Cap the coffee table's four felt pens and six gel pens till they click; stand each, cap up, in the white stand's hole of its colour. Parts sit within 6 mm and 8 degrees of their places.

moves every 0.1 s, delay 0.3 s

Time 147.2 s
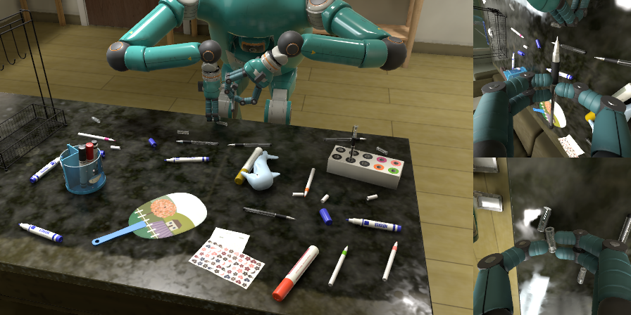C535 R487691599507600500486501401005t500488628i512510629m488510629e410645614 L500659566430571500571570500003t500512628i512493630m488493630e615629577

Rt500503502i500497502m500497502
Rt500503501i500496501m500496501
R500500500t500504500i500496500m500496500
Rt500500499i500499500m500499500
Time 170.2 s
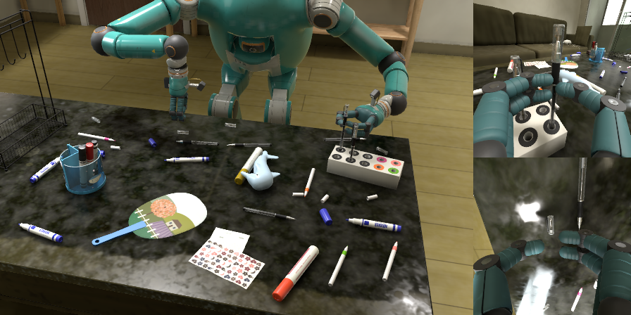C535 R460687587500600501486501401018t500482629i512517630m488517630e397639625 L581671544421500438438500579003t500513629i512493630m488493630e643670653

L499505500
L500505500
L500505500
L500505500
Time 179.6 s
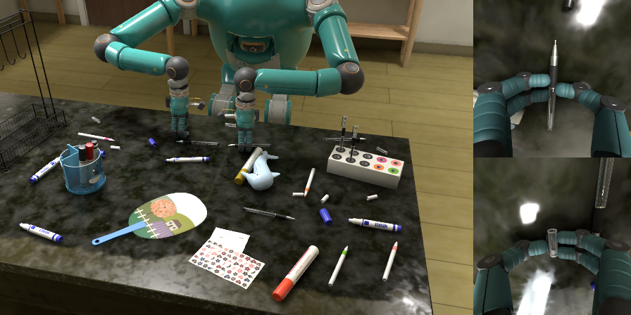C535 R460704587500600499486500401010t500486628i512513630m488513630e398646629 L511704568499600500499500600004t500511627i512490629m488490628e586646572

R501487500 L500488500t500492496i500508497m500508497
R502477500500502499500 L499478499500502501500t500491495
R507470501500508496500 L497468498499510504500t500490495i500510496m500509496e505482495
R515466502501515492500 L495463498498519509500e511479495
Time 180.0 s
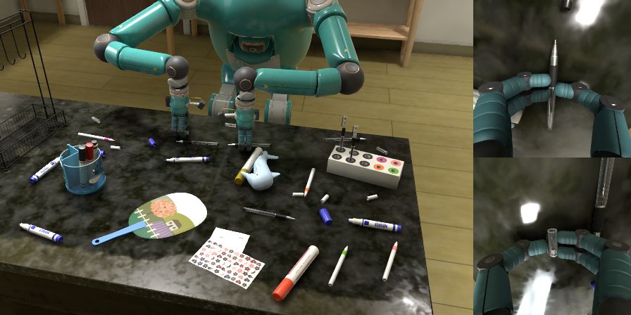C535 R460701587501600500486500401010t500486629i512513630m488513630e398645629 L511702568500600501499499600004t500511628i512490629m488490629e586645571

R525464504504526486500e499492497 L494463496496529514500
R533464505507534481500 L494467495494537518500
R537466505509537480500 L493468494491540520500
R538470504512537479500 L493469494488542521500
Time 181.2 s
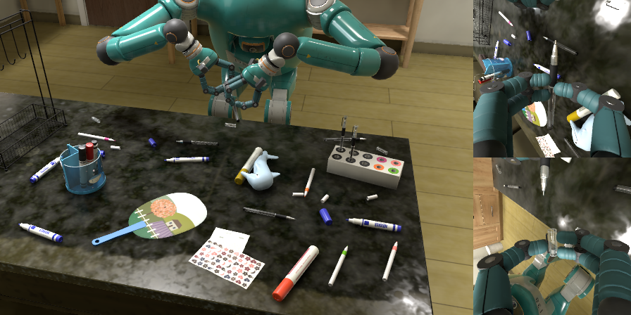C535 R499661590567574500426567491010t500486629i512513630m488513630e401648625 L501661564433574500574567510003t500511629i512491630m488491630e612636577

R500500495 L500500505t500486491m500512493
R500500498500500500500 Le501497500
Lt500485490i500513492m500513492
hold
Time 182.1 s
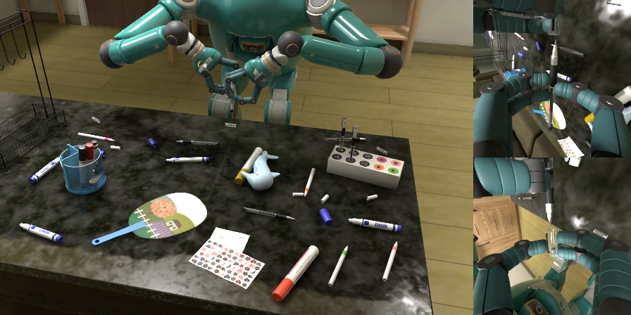C535 R502659587571571499429571500010t500486629i512513630m488513630e403649624 L500659567429571501571571500003t500511629i512491630m488491630e613636577

L500501505
L500501506
L500500506
L500500506
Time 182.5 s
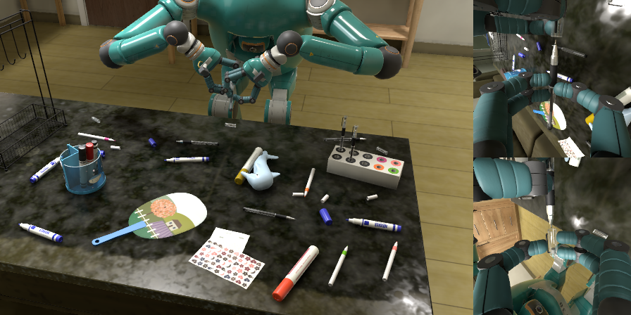C535 R502659587571571499429571500010t500486629i512513630m488513630e403649624 L500659568429571501571571500003t500511629i512491630m488491630e613636577

L500500505
L500500505
L500500506
L501500506
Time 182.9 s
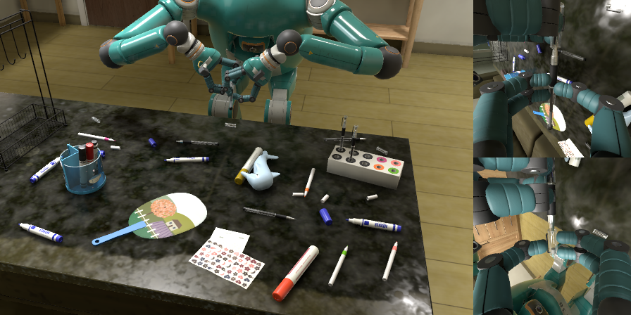C535 R502659587571571499429571500010t500486629i512513630m488513630e403649624 L500659570429571501571571500003t500511629i512491630m488491630e613636577

L501500505
L500499505
L500499506
L500499506
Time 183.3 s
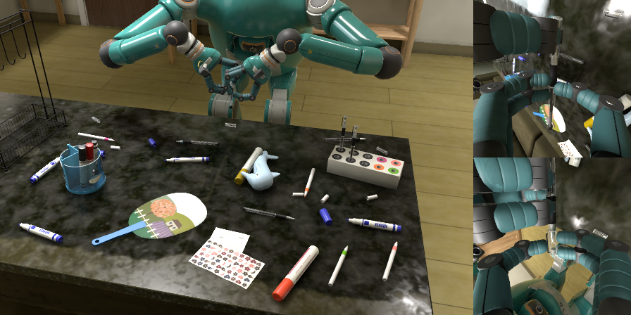C535 R502659587571571499429571500010t500486629i512513630m488513630e403649624 L500659573429571501571571500003t500511629i512491630m488491630e614636578

L500500506
L500500506
L500500502
L500500498
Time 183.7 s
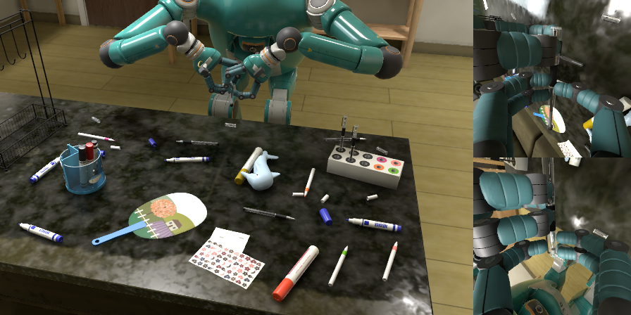C535 R502659587571571499429571500010t500486629i512513630m488513630e403649624 L500659575429571501571571500003t500511629i512491630m488491630e614636578

L500500495
L500500494
L500500495
hold
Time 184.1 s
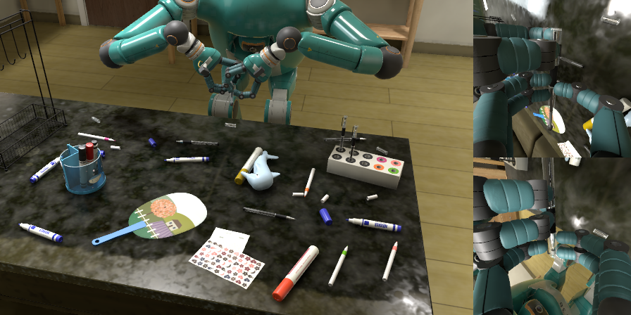C535 R502659587571571499429571500010t500486629i512513630m488513630e403649624 L500659575429571501571571500003t500511629i512491630m488491630e614636578

hold
Ri500497498m500498500
Rt500502499i500498499m500499500
Rt500499500i500501500m500501500
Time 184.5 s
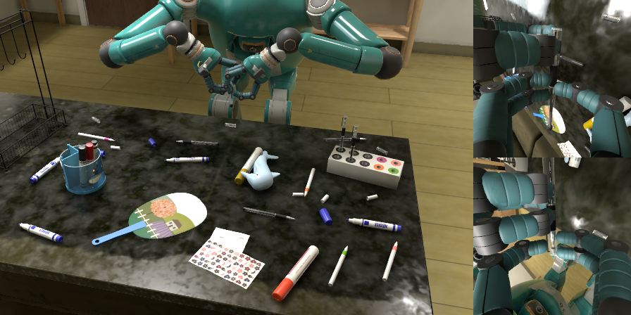C535 R502659587571571499429571500010t500486629i512512630m488513630e403649624 L500659574429571501571571500003t500511629i512491630m488491630e613636578

Rt500498500i500502500m500502500
Rt500497500i500503500m500503500
Rt500496500i500504500m500504500
Ri500504500
Rt500497500m500503500
hold
Ri500501500
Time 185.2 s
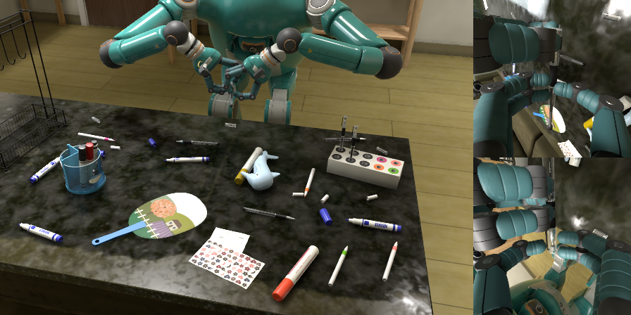C535 R502659587571571499429571500017t500482629i512516630m488516630e403649624 L500659573429571501571571500003t500511629i512491630m488491630e613636578

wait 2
Rm500501500
R497497500
R492494500
R492494500 Le499504500
Le495514501
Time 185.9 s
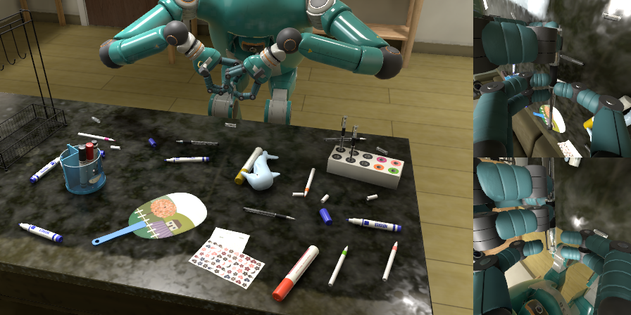C535 R502659587571571499429571500022t500480629i512518630m488519630e403649624 L500659573429571501571571500003t500511629i512491630m488491630e613636578

R500499500 L500500500e492523502
Le491526504
R498499500499499501500t500502500i500499500m500498500 L500499500e490524504
R486494503496496503500m500499500 L500491500501497501500e492513501
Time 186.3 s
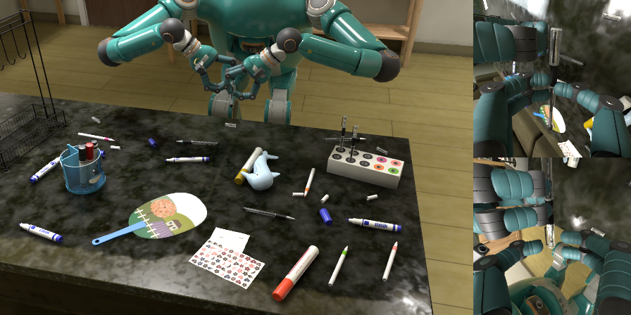C535 R500657587571571499429571500022t500480629i512518630m488519630e402648625 L500659573429571501571571500003t500511629i512491630m488491630e612642578

R470489506493491507500m500498500 L500481500502494502500
R455491509488485512500m500499500 L499464501504490504500
R448496511484479515500 L499451502506487505500
R455503512484476517500t500501500i500499500m500499500 L499443502507486506500
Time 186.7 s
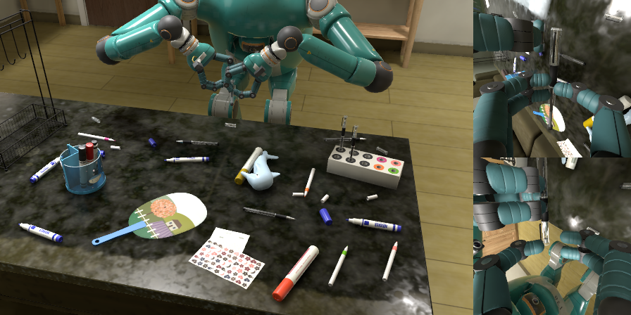C535 R493655588567574500426567492019t500482629i512518630m488518630e398644627 L500655573428570499569572504003t500511629i512491630m488491630e609647579

R469510512485474518500t500503498i500497499m500498499 L500442501508485507500
R494522510486472519500t500500501i500500501m500500501 L508448498509484508500
R517533509488471519500t500499501 L518457493509484509500
R534541508490469519500i500501501m500501501 L533472486509484510500
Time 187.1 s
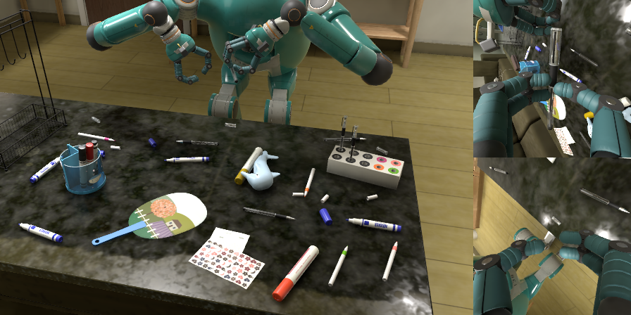C535 R474656593547588500423542452017t500483629i512517630m488517630e392636633 L499632574423564490560576525003t500511629i512491630m488491630e605637574

R542544508491468519500 L546486481510485511500
R543542507493470518500e552504453 L554496478510486511500
R540539506495473517500e549489458 L557500476510486511500
R529530504497479513500e540490470 L558501475510486511500e539524544
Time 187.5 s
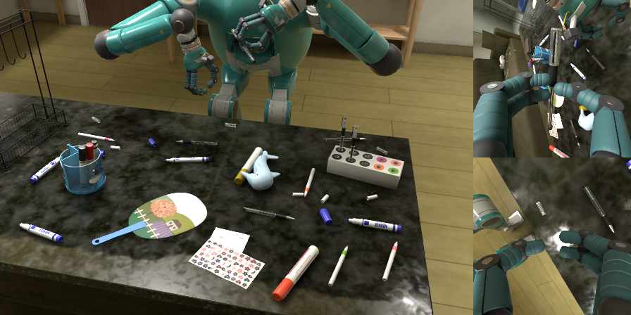C535 R485673597521598501446512417018t500482630i512517631m488517631e407643616 L513619568419554480540578549003t500511629i512491630m488491630e618634580

R519520503499486508500e528494482 L558501474510486511500e526529539
R509510501500494504500e513496491 L555501474510487511500e516531533
R503503500500498501500 L554500474509488511500
L555500473509488512500
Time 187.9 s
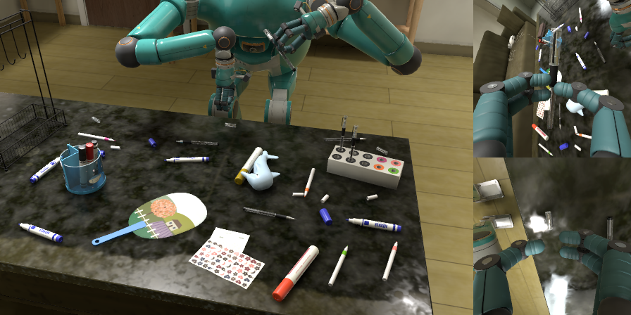C535 R498686599501600500474500403018t500482630i512517631m488517631e424639603 L537618557415544470515573566003t500511629i512491630m488491630e635644598

L557501472510488513500
L559502472511489514500
L559503472511489514500
L557503474510490514500
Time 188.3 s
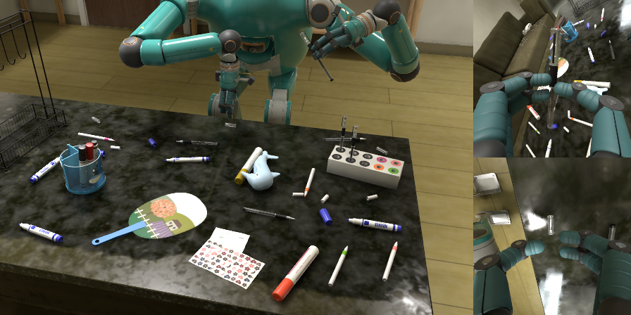C535 R499687599500600500476500403018t500482630i512517631m488517631e425639602 L561618545414534461490564577003t500511629i512491630m488491630e639655609

L553505476509491514500
L545512479509491514500
L537522483510491515500
L525537489511492516500i500514491
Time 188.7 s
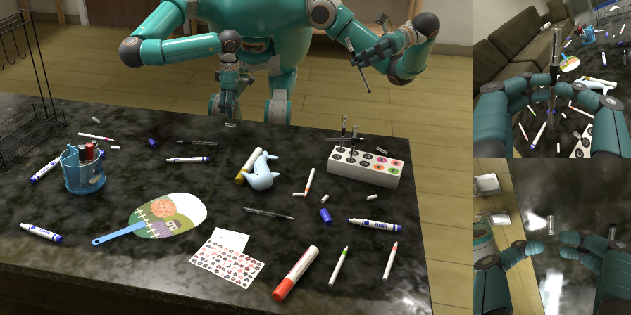C535 R499687599500600500476500403018t500482630i512517631m488517631e425639602 L586619534415522453467547582003t500511629i512491630m488491630e639660614

L513550495510492516500
L505560499510493516500e475544527
L501562501509494516500
L499559499508495513500
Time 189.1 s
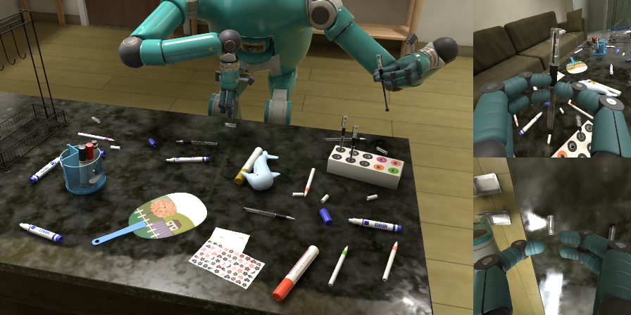C535 R499687599500600500476500403018t500482630i512517631m488517631e425639602 L597634529417510445448524582003t500511629i512491630m488491630e635671621

L496553497506496510500
L494539495503498506500
L493528494502499503500
L494516496
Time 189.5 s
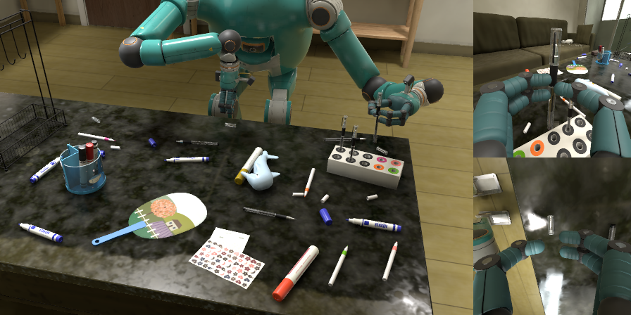C535 R499687599500600500476500403018t500482630i512517631m488517631e425639602 L597658528420501439439503580003t500511629i512491630m488491630e623685630

L496509498
L498504499
hold
L500500500
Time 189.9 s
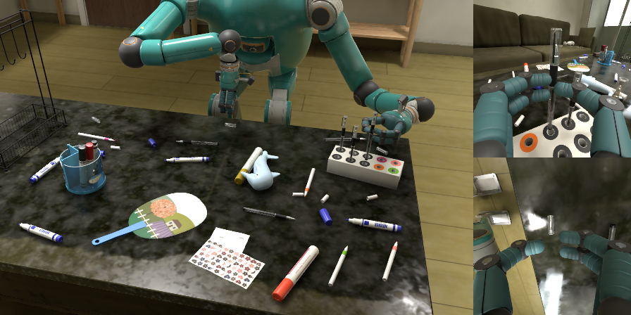C535 R499687599500600500476500403018t500482630i512517631m488517631e425639602 L595667527421500439439500579003t500511629i512491630m488491630e619688631

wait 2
L500502501
L500503501
L500504501
L500505500
L500506500
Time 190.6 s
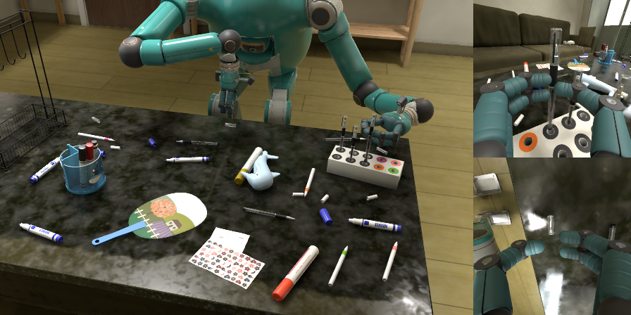C535 R499687599500600500476500403018t500482630i512517631m488517631e425639602 L595668527421500439439500579003t500511629i512491630m488491630e619689631

L500505499
L500505500
L500506500
L500506500
